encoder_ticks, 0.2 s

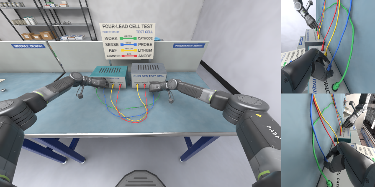R joints 81 31 -93 68 108 -25 -87, 675 -96 25, 70 4 -72, -5 100 0, 2, tips 15 35 124, 16 57 126, 7 45 63, -10 43 56, -22 42 51. L joints 81 42 -88 53 135 -42 -122, 696 285 49, 70 -2 -72, 3 100 0, 14, tips 14 -27 124, 16 -67 125, 6 -43 74, -10 -40 66, -21 -39 60. Torso joints 279. Base. Head 0 40. Camera 104 1 522, 73 0 -68, 0 -100 0
2969,2400,988,2824,3274,1766,1054,2,15,35,124,16,57,126,7,45,63,-10,43,56,-22,42,51,2975,2530,1042,2652,3584,1565,663,14,14,-27,124,16,-67,125,6,-43,74,-10,-40,66,-21,-39,60,279,0,0,2048,2047,2503

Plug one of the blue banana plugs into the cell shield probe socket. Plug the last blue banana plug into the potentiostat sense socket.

2992,2404,962,2837,3273,1781,1087,1,16,41,122,18,50,123,7,44,64,-11,42,57,-21,41,51,2976,2530,1041,2653,3583,1565,664,14,14,-26,124,15,-67,125,6,-43,74,-10,-40,66,-21,-39,60,278,0,0,2048,2047,2503
